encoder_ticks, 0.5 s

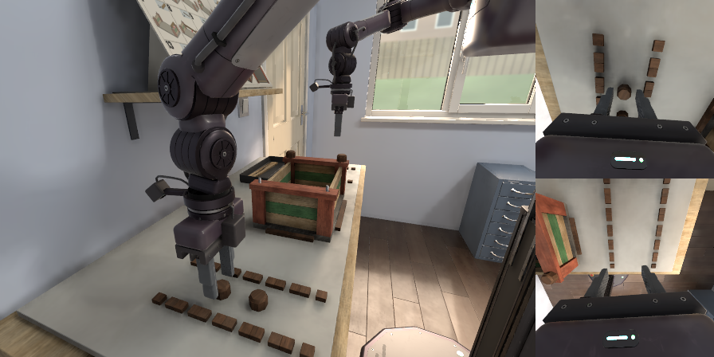R joints 89 43 -108 109 -72 -7 145, 425 -167 178, 0 0 -100, 17 -98 0, 60. L joints 70 58 -108 67 -54 3 107, 468 457 40, -1 0 -100, 9 -100 0, 40. Torso joints 947. Camera 251 702 323, 43 -83 -34, -89 -45 -3
3062,2532,819,3283,1223,1973,3699,60,2841,2706,824,2807,1434,2080,3261,40,947

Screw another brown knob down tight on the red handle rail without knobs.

3062,2522,819,3270,1222,1978,3696,60,2786,2651,823,2719,1481,2104,3247,40,947
